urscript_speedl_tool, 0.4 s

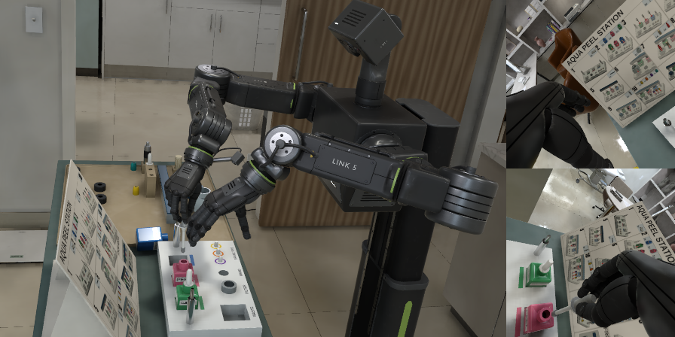R -78 635 1191, -2 100 2, -48 1 -88, 4, tips 13 29 104, 20 45 105, 5 46 106, -8 36 49, -18 35 44. L 0 547 970, 0 100 0, 97 0 23, 81, tips 13 10 103, 18 -89 104, 3 -90 105, -11 -90 102, -24 -88 86. Base. Camera 836, 4 39 92, 99 -11 0

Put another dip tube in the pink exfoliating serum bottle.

speedl(in_tool([0.004, -0.001, 0.013, 0.00, 0.00, 0.00]), a=5) # right
rq_move(255) # right
set_thumb([0.000, -0.007, 0.002]) # right
set_index([0.001, 0.002, 0.002]) # right
set_middle([0.000, 0.003, 0.001]) # right
set_ring([0.000, -0.003, 0.003]) # right
set_little([-0.001, -0.003, 0.003]) # right
speedl(in_tool([0.001, 0.000, 0.000, 0.00, 0.00, 0.00]), a=5) # left
rq_move(0) # left
set_thumb([0.000, 0.000, 0.000]) # left
set_index([0.000, 0.000, 0.000]) # left
set_middle([0.000, 0.000, 0.000]) # left
set_ring([0.000, 0.000, 0.000]) # left
set_little([0.000, 0.000, 0.000]) # left
set_base([0.000, 0.000, 0.000])
